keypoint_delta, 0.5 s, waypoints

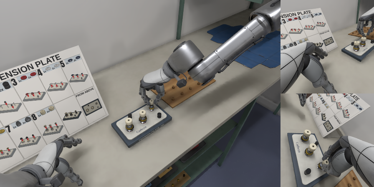R 24 524 520, 0 100 0, -97 0 23, 9, tips 16 36 134, 26 62 136, 6 62 135, -11 46 62. L -206 523 277, 38 89 26, 31 15 -94, 104, tips 9 10 133, 25 -112 135, 6 -113 135, -11 -113 131. Base. Camera 601, -3 68 73, 100 4 0

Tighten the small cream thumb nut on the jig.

R501500500484500494512499508t499506498i499494498m500497499r500500501 L500500500499500500499501500 B500500500
